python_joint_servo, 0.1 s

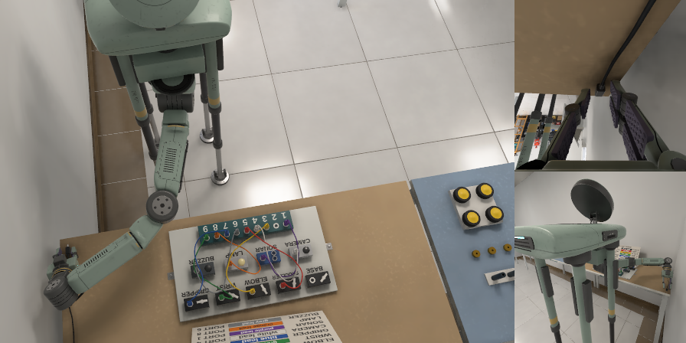R joints 12 79 81 53 63 101 -76, 588 -444 28, -67 -11 -73, 14 -99 3, 30. Torso joints 601. Base. Camera 1052 -5 1533, -38 14 -92, 23 97 6
arm.servo_j([0.208, 1.373, 1.411, 0.928, 1.094, 1.767, -1.327])
arm.gripper.move(0.030)
torso.move(0.601)
base.move(0.000, 0.000, 0.000)

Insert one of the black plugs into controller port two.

arm.servo_j([0.207, 1.371, 1.413, 0.929, 1.096, 1.765, -1.326])
arm.gripper.move(0.000)
